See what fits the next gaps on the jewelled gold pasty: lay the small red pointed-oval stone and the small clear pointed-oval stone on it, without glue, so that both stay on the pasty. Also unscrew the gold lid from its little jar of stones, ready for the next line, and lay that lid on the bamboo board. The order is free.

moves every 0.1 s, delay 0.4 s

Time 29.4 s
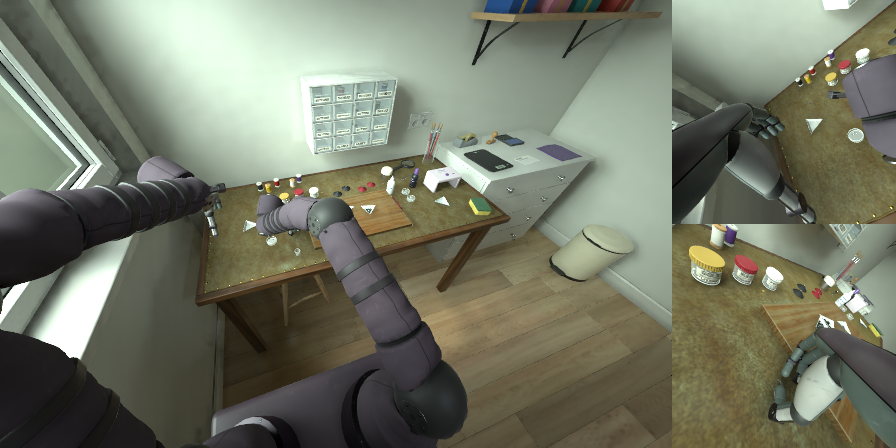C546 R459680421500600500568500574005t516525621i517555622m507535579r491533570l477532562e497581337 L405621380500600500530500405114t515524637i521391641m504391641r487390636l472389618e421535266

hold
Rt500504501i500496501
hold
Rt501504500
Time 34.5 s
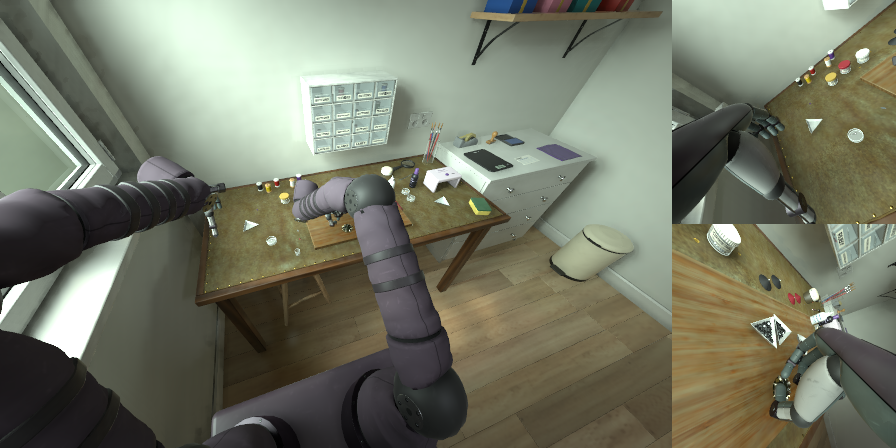C546 R497667421527595485554498584005t516527622i516558623m507536575r491533569l477532562e513568337 L405620380500600500530500405114t515524637i521391641m504391641r487390636l472389618e420535266

R444512495508507510500m500499501
R458516497505504506500i500499499m500499501
R470515498
R484511499
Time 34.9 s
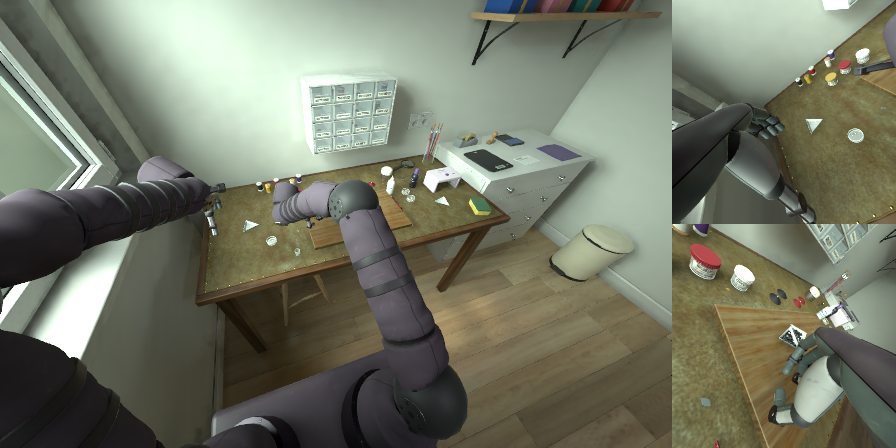C546 R474668420510600497565496576009t516524622i516560623m507536579r491532570l477532563e505571335 L405621380500600500530500405114t515524637i521391641m504391641r487390636l472389618e420535266

hold
hold
hold
hold
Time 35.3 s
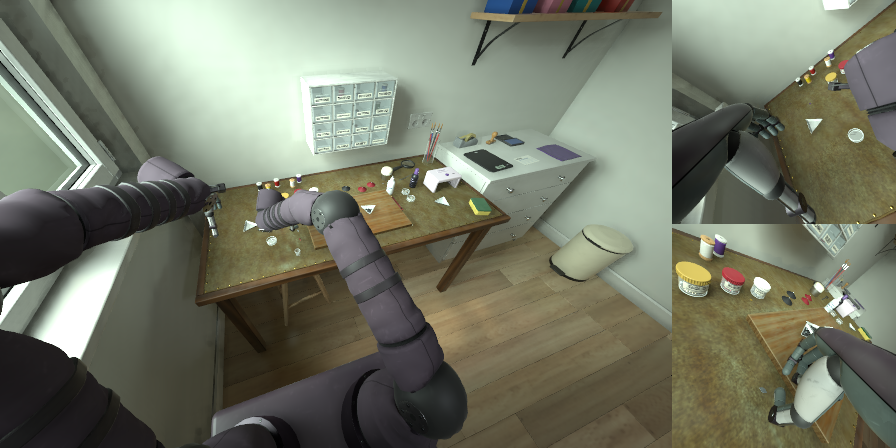C546 R460672420503600502569496573008t516524622i516560623m507535580r491532570l477532563e498577335 L405621380500600500530500405114t515524637i521391641m504391641r487390636l472389618e421535266

R500506499t500501500i500499500
R500513499500501501500t501504499i501497499m500500497r500500497l500501498
R500517499t500501500i500499500m500501500r501500500l501500500
R500516499t500503499i500497499m500500499r500500498l500500498
R501512499t500499500i499500500m500500502r500500501l500500501
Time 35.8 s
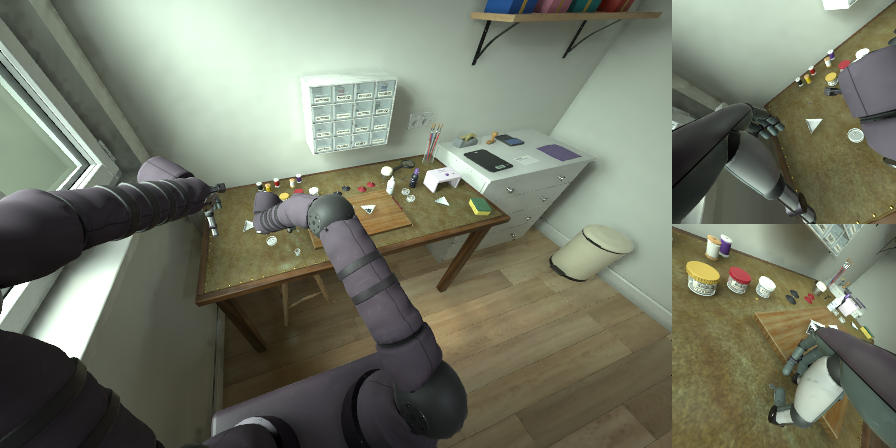C546 R459673420503600503568496573008t516524622i516560623m507535580r491532570l477532563e497577335 L405621380500600500530500405114t515524637i521391641m504391641r487390636l472389618e420535266

R501508499t500502499i500497499m500500499r500500499l500500499
R501505499t500499500i500499500m500500501r500500501l500500501
Rt500502499i500497499m500500498r500500499l500500499
Rt500500501i500500501m500500502r500500501l500500501
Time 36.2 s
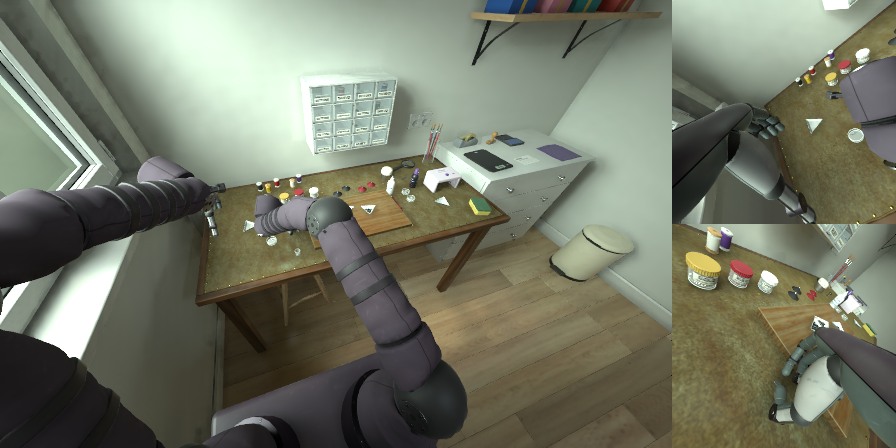C546 R459679420502600502569497572004t516527621i516558622m507535578r491532569l478532561e496580336 L405621380500600500530500405114t515524637i521391641m504391641r487390636l472389618e421535266

Rt500502500i500498499m500501499r500500499l500500499
Ri500498499m500500497r500501497l500500497
Rt501502500r500500496
Ri500498500m500500496r500500496l500501497
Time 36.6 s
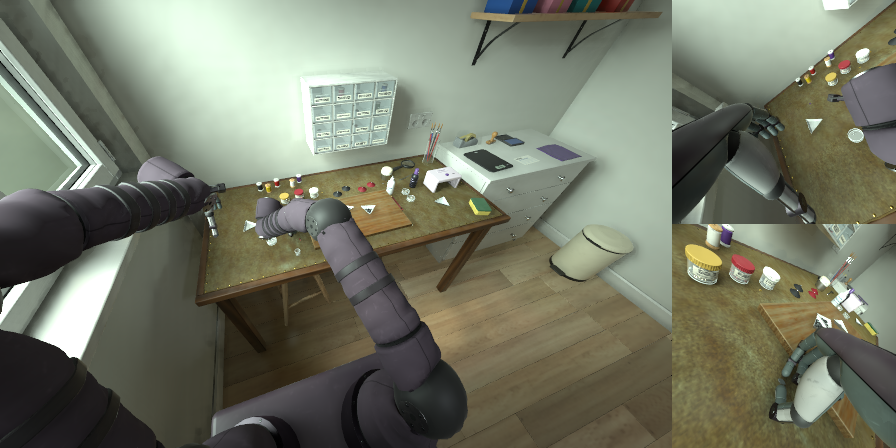C546 R459680420502600503569497572002t516528620i517556622m507535578r491532569l478532561e496581336 L405621380500600500530500405114t515524637i521391641m504391641r487390636l472389618e421535266

Rt500502500i500498500m500500496r500501497l500501497
Rt500502500i500498500m500500496r500501497l500501497
Rt500503500i500498500m500501497r500501497l500501497
Ri500498500m500501497r500501497
Rm500501498l500501498
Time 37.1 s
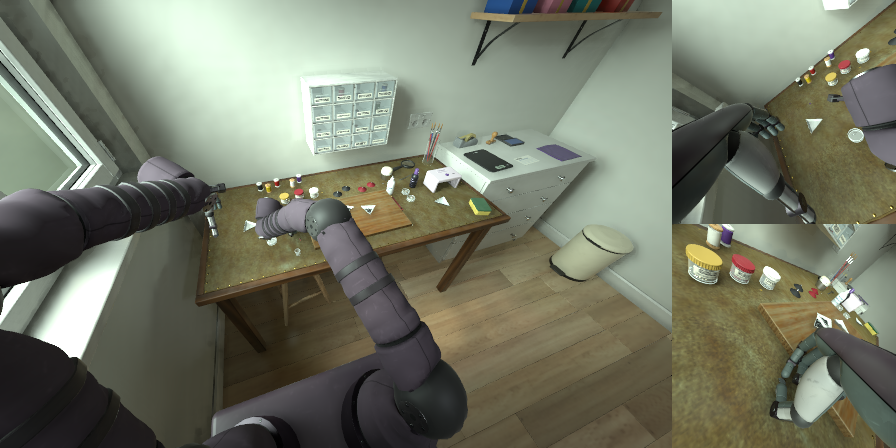C546 R458680420502600503569497572000t516530620i517554621m507535574r491532564l478533558e496581336 L405621380500600500530500405114t515524637i521391641m504391641r487390636l472389618e421535266

Rt500502500i500498499m500501498r500501499
Ri500498500
Rt501502500
Rr500501499
